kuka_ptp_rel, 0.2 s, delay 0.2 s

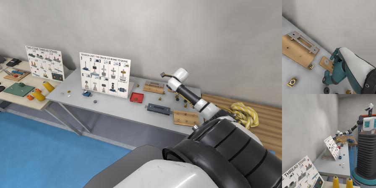R joints -3 50 95 21 -67 54, 422 -556 85, 0 1 -100, 72 -70 -1, 26, tips 17 18 107, 16 76 108, 7 44 74, -10 40 66, -21 39 60. Torso joints 440. Base. Head -32 50. Camera 56 -47 688, 54 -34 -77, -53 -85 0

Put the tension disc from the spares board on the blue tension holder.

PTP_REL {A1 3.27, A2 -2.43, A3 -5.70, A4 -1.63, A5 2.16, A6 -2.20}
GRIP(26.9)
